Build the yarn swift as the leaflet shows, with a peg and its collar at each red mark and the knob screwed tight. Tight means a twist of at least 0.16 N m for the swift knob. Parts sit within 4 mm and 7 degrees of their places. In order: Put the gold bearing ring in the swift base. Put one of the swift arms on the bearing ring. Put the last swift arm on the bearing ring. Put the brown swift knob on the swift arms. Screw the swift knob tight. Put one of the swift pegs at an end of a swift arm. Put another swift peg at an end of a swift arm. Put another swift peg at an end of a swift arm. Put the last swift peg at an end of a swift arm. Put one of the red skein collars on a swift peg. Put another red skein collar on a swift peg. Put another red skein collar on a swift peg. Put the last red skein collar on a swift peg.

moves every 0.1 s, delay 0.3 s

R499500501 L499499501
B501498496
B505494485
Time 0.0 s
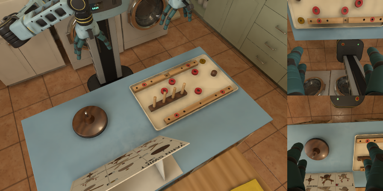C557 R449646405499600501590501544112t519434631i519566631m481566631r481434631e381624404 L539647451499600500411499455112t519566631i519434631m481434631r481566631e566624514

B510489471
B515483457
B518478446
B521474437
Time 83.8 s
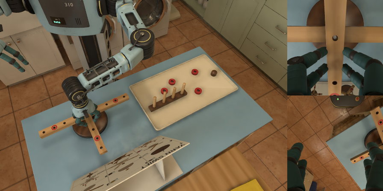C557 R369646383500600501600501492112t519434631i519566631m481566631r481434631e310624417 L443696349500600500588500548023t519520630i519480631m481480631r481520631e501633399

L500501501
hold
hold
hold
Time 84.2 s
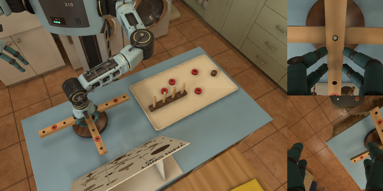C557 R369646383500600501600501492112t519434631i519566631m481566631r481434631e310624417 L443698349500600500588500548023t519520630i519480631m481480631r481520631e501634399

L500500502
hold
L500502502
L501503501
L501505501
L500505501
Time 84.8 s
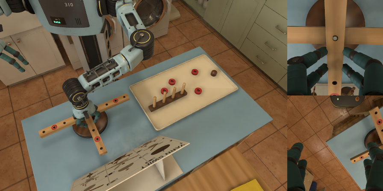C557 R369646383500600501600501492112t519434631i519566631m481566631r481434631e310624417 L443698349500600500588500548023t519520630i519480631m481480631r481520631e501634399

L500506501
L500507501
L501505501
L501503501
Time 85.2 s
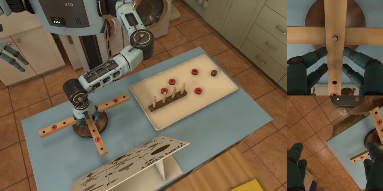C557 R369646383500600501600501492112t519434631i519566631m481566631r481434631e310624417 L443699349500600500588500548023t519520630i519480631m481480631r481520631e501635399

hold
hold
hold
Lt500484494i500527488m500526489r500473487
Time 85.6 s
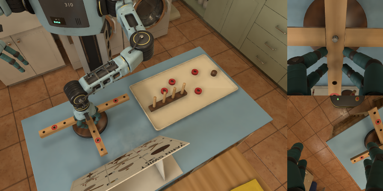C557 R369646383500600501600501492112t519434631i519566631m481566631r481434631e310624417 L443701349500600500588500548023t519520630i519480631m481480631r481520631e501635399

Lt500494498i500510497m500509497r500490497
Lt500501500i500499500m500499500r500501500
Lt500503500i500497500m500497500r500503500
L500500501t500505500i500495500m500495500r500505500
Lt500508501i500492500m500492500r500508500
hold
Lt500504501i500496500m500496500r500504500
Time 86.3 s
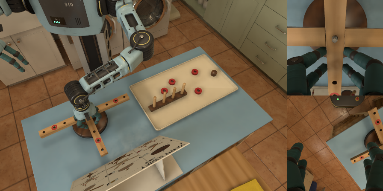C557 R369646383500600501600501492112t519434631i519566631m481566631r481434631e310624417 L443701349500600500588500548029t519522630i519477631m481477631r481522631e501635399

Lt500501500
hold
hold
hold
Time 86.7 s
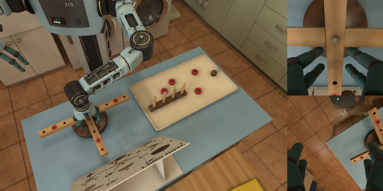C557 R369646383500600501600501492112t519434631i519566631m481566631r481434631e310624417 L443702349500600500588500548042t519529631i519471631m481471631r481529631e501636399

L500496501
L500491501
L500483501
L501478502e500489499
L506475505500498499500e506486502
L512477509500497499500
L524481517500494500500
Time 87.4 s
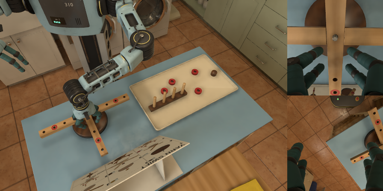C557 R369646383500600501600501492112t519434631i519566631m481566631r481434631e310624417 L443699349500600500588500548042t519529631i519471631m481471631r481529631e501635399

L536486524500491500500
L545490529500489500500
L549493532501488500500t500495500i500505500m500505500r500495500
L550495534501487500500
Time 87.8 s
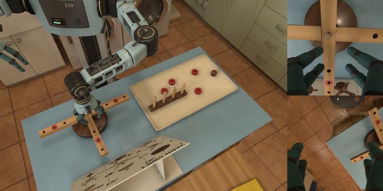C557 R369646383500600501600500492112t519434631i519566631m481566631r481434631e310624416 L448692352500600500586500552042t519529631i519471631m481471631r481529631e505631400

L550495536501487500500t500495500i500505500m500505500r500495500
L550496536501487500500t500498500i500502500m500502500r500498500
L550496536501487499500t500494499i500509498m500510498r500491498e535497546
L549496535501486499500t500498500i500503500m500503500r500498500
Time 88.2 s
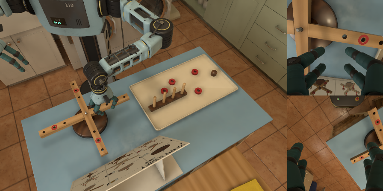C557 R369646383500600501600500492112t519434631i519566631m481566631r481434631e310624416 L465689363500600500577500564033t519524631i519475631m481475631r481525631e523630414

L548495534501487499500t500494498i500510497m500510497r500491497
L548495534501487500500t500501501i500499501m500498501r500501501
L549494535501487500500r500502501
L550495534501486500500t500502501m500496501
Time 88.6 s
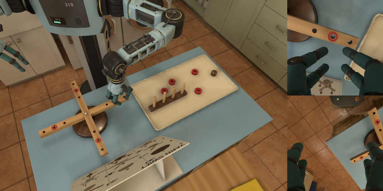C557 R370646383500600501600500492112t519434631i519566631m481566631r481434631e310624416 L480688373500600500567500574024t519521631i519480630m481481631r481520630e534629429

L551497532501486499500
L552498530501486499500
L553499529501485499500
L554500528501485500500
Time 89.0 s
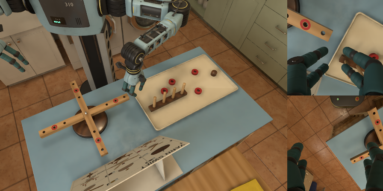C557 R370646383500600501600501492112t519434631i519566631m481566631r481434631e310624416 L496686384500600500555501583026t519521631i519479631m481479631r481521631e540630447

L555500527501485500500e501502547
L556501527500485499500e498503544
L556501527500485499500e495504541
L555500528500485499500e494503537
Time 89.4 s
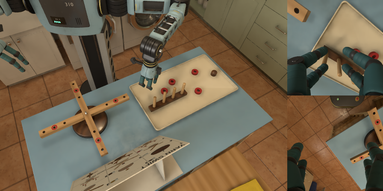C557 R370646383500600501600501492112t519434631i519566631m481566631r481434631e310624416 L513686392499600500541500591026t519521631i519479631m481479631r481521631e542629464

Re501500499 L555500528501485499500e493503533
L554500528501485499500
L553500527501485499500
L553500527500484499500
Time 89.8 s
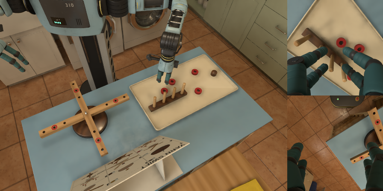C557 R370646383499600501600501492112t519434631i519566631m481566631r481434631e310624416 L529687399499600500528500596026t519521631i519479631m481479631r481521631e540630474

L553499527500484499500
L553501527500485499500
L553503526500486499500e496501509
L553508526500487499500e497503507
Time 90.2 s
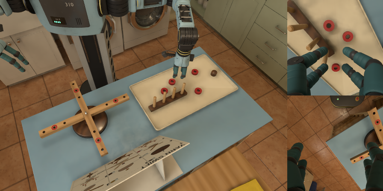C557 R370646383500600501600501492112t519434631i519566631m481566631r481434631e310624416 L549687409499600501509500600026t519521631i519479631m481479631r481521631e538631484

L553512525500489499500e499504502
L552516525500490499500
L552518525500490499500
L551519526500490499500
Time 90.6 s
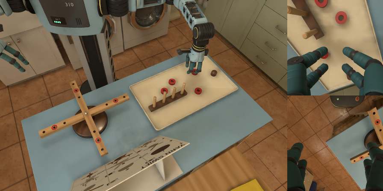C557 R370646383500600501600501492112t519434631i519566631m481566631r481434631e310624416 L566689417499600500494500600026t519521631i519479631m481479631r481521631e536631487

L551519526500490499500
L551519527500491499500
L550519527500491498500
L546519524501491498500
